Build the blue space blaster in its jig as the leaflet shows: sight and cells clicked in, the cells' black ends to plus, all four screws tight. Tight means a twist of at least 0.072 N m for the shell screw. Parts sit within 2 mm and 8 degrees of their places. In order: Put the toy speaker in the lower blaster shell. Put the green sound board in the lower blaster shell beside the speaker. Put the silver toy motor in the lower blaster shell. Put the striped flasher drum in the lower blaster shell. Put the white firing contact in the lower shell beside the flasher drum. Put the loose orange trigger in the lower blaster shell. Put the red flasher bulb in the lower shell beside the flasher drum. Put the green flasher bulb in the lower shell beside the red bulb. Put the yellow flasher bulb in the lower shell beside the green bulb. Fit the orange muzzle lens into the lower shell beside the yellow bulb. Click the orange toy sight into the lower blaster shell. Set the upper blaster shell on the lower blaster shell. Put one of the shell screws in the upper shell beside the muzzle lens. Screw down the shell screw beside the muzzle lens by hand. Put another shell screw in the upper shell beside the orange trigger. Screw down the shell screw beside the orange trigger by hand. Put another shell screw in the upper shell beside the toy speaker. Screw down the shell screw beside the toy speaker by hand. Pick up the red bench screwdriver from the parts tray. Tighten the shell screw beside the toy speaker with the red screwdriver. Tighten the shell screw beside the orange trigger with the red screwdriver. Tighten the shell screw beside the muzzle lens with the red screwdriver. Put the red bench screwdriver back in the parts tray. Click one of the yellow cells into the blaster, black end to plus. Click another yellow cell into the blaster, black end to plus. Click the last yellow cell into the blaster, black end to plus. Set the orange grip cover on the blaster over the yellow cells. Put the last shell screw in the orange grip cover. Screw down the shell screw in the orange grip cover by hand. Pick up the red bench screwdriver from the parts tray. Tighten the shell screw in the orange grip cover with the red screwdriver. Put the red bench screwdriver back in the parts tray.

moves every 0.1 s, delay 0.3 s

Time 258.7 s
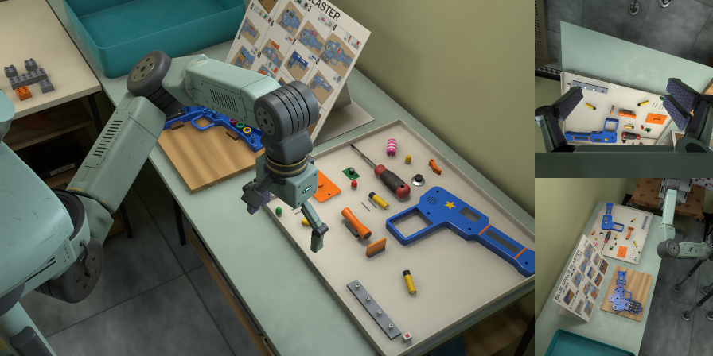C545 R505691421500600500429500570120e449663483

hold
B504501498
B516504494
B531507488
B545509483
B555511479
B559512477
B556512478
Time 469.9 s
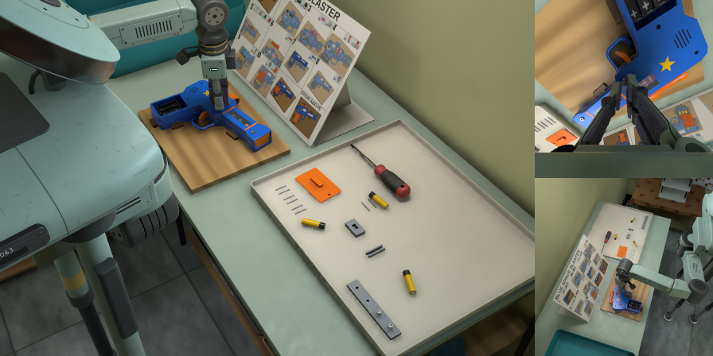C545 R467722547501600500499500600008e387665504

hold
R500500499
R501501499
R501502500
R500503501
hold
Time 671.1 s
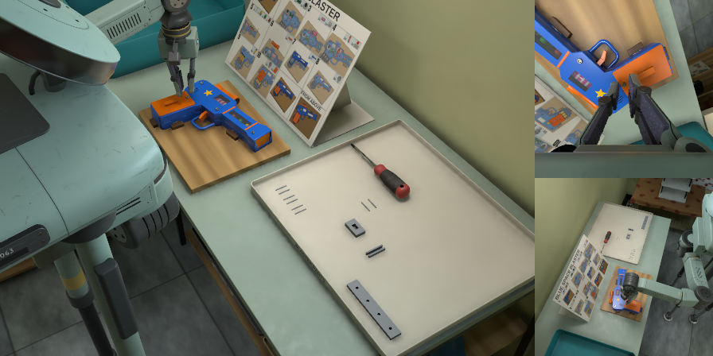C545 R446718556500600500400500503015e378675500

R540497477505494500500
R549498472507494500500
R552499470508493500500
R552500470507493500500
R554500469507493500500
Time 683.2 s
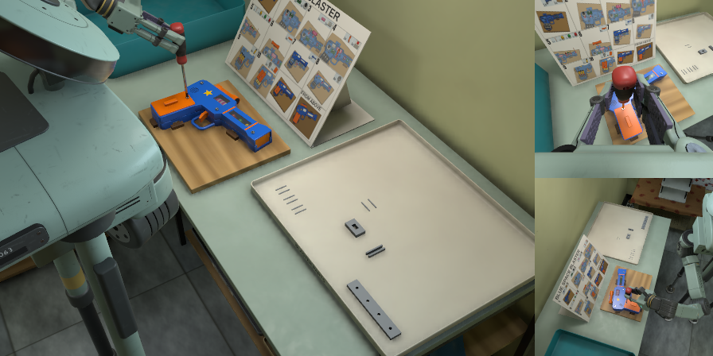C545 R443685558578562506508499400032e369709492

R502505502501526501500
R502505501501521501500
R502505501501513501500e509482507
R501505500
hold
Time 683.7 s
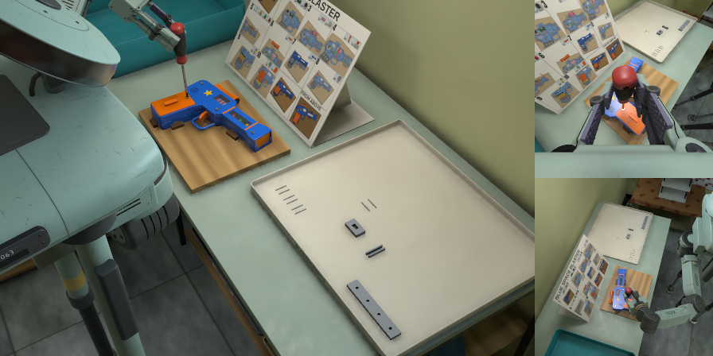C545 R443685559574561472465499406032e378696503

hold
R500502500501498502500e494496494
R500500499501493502500e486491487
R500499499501491501500
R499498499500492500500
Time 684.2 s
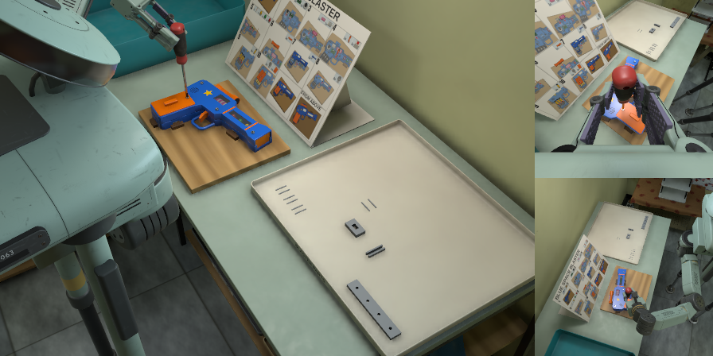C545 R444685559571561466457499410033e380692505

R499497500500495500500
R500495500
R502489499500500501500
R507484496501501503500
R521482486503504507500e506477502
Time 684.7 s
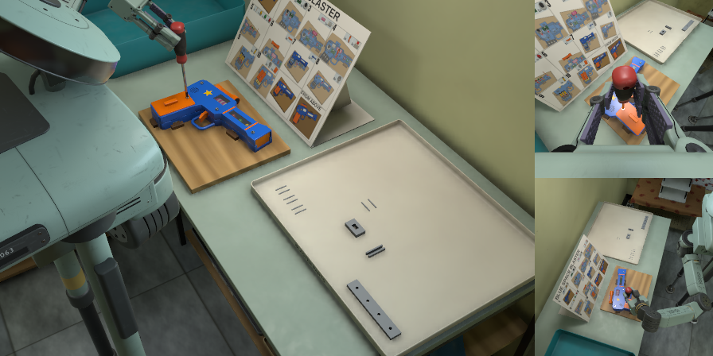C545 R444684559574562475468499405033e374690499

R535484477504506511500
R545490470506507514500
R548497469507507515500
R549502468507507515500
R548504468507506514500e521473508
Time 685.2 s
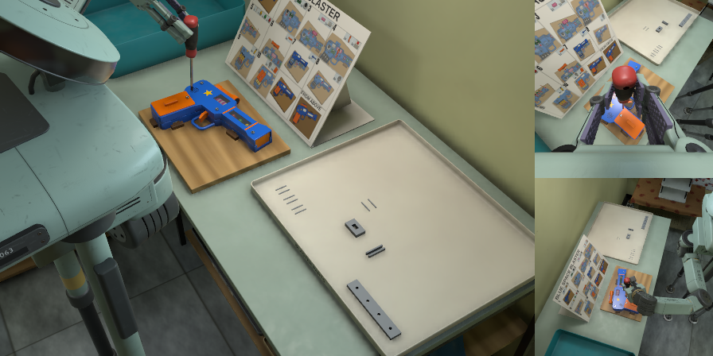C545 R454676552564572473463499407033e377681501

R548506468507506513500e524473508
R548507469507505512500e529475510
R549508469507504512500e535478513
R549509469508504512500
R548510469508504512500
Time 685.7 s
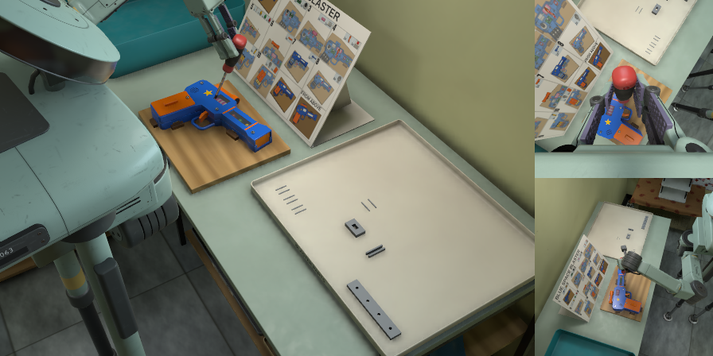C545 R480678536539589478452499412033e388667505

R548511469508504512500e550483512
R548512469508504511500e558495517
R548513469508505511500e562492512
R547514470509506512500e566494508
R548516469510507512500e572495503
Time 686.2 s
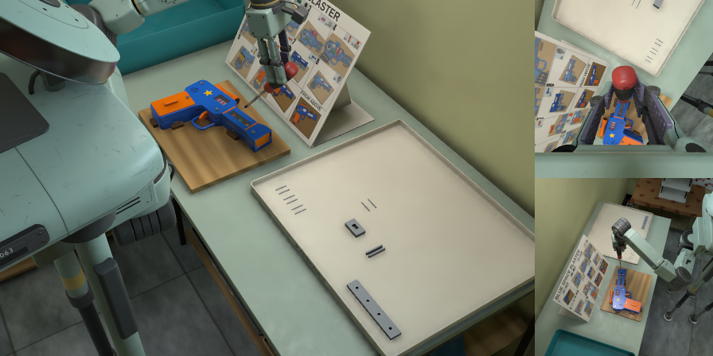C545 R507683520515598489446499416033e410655512

R547519471511508512500e570494495
R546520472512509512500
R546522473513511512500
R547525474514513513500
R546529478515514513500
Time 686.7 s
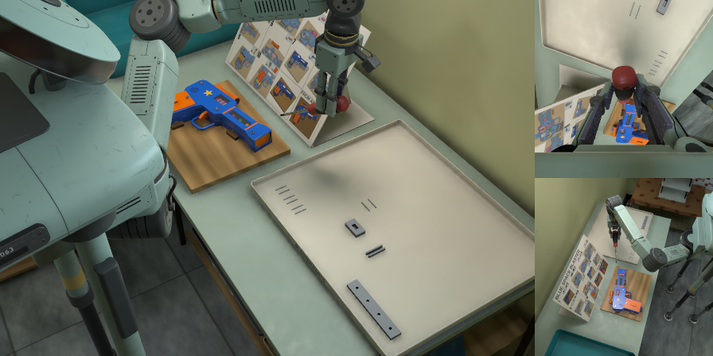C545 R532692505492600505436499423033e446652516

R544531481516515512500
R537534486515514510500
R532538489513512508500e543514473
R522537494510509505500e530513481
R515533496507507503500e520514489
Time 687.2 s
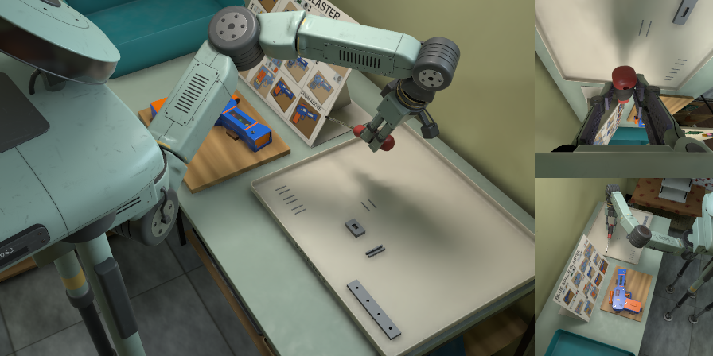C545 R556706493473590534420499440032e484652503

R509533498e513515496
R506533499502502501500
R502527500
R501521500
R500514500
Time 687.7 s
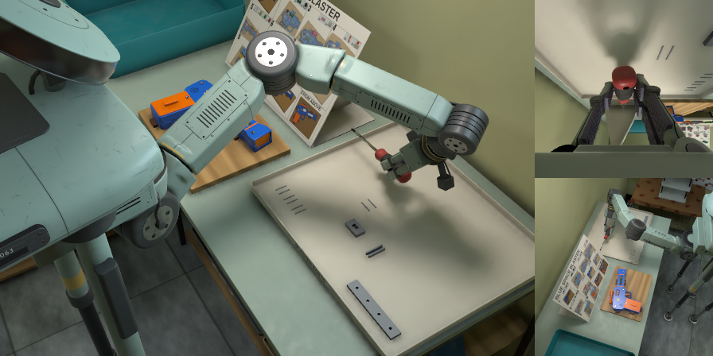C545 R565725490471582549413500450032e500660494

R500510500
R500507500
R499504500
R500502500
hold
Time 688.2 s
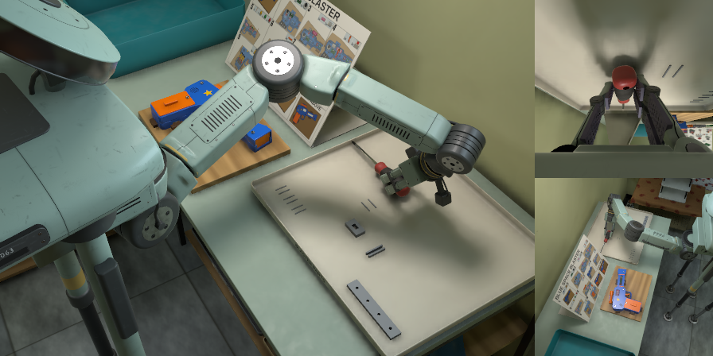C545 R566734490471582550413500451032e502665495

R500500500
hold
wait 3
R500500500500500500515
R500500500500500500513
hold
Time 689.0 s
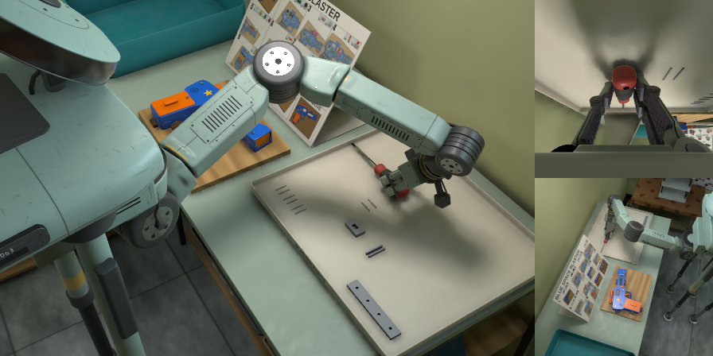C545 R566735490471582550413500451032e502666495

hold
hold
hold
R500499500
R500492500
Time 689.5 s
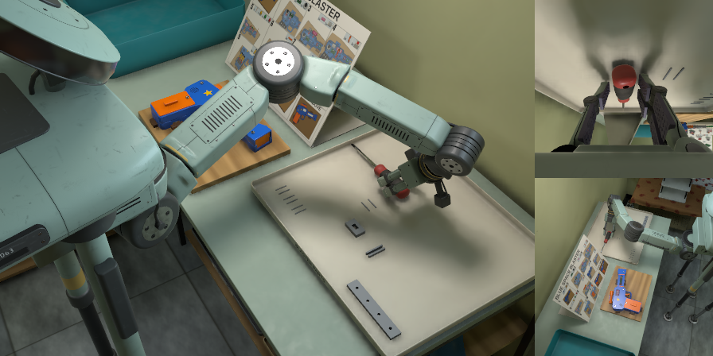C545 R566735490471582550413500451046e502666495

R500483500
R500472500499500500500
R500464500497500499500
R500459499492500496500
R500458499487500493514
R501460500484500491500
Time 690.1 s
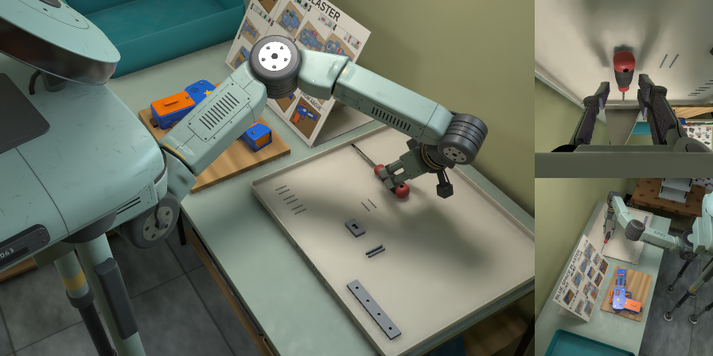C545 R566726490472582549413500451046e501663494

R501464500483500490500
R501473499485500492500
R500484499490500496500
R501493499
R501498500499500499500
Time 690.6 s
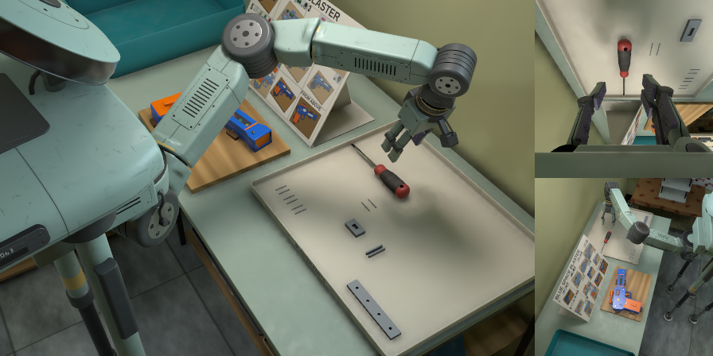C545 R566706490485595527413501451060e490654499

R500500500
hold
hold
hold
hold
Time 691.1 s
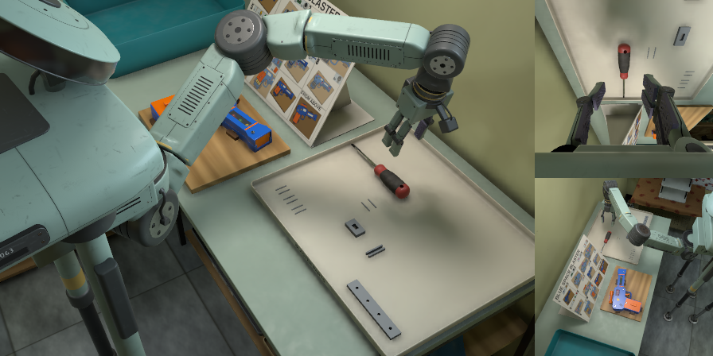C545 R566703489488597521413500451060e487654501

hold
hold
hold
hold
hold
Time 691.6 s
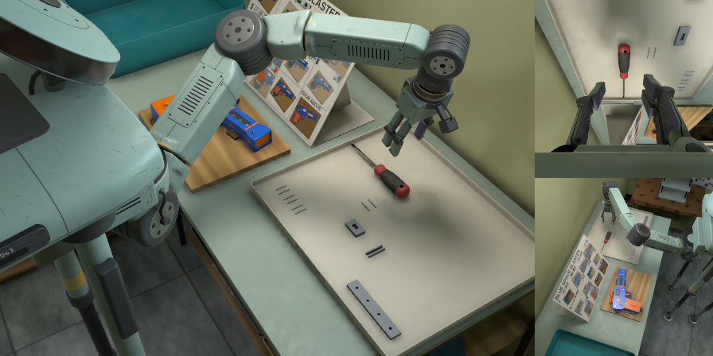C545 R566703489488597521413500451060e487654501

hold
hold
hold
hold
hold
